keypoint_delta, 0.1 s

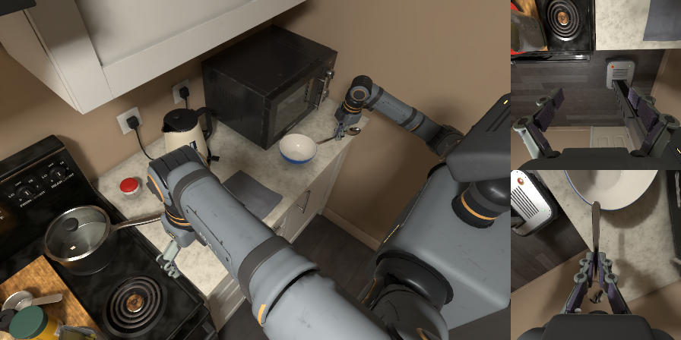R 353 790 828, -6 100 7, -31 -9 95, 7. L -87 538 239, 0 100 0, 65 0 76, 106. Camera 1816, 3 78 63, 100 -4 0

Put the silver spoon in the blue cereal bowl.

R494491490493498516505498504 L500500500500500501500500501
